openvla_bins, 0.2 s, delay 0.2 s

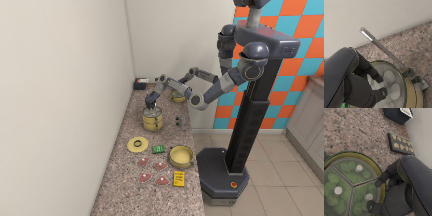R 170 -163 1591, 3 81 58, -85 -28 44, 16, tips 15 25 124, 15 68 125, 6 44 75, -10 40 66, -21 39 60. L -81 -2 1246, 3 81 59, 92 -24 29, 2, tips 15 -34 124, 16 -58 126, 7 -44 65, -10 -41 58, -21 -40 53. Base. Camera 872, -3 -81 -58

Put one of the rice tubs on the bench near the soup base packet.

128 128 128 128 128 128 42 128 128 128 128 128 128 128 128 128 128 128 128 128 128 128 127 118 121 128 128 128 1 128 125 127 129 131 126 128 128 128 127 127 127 128 127 127 128 128 128
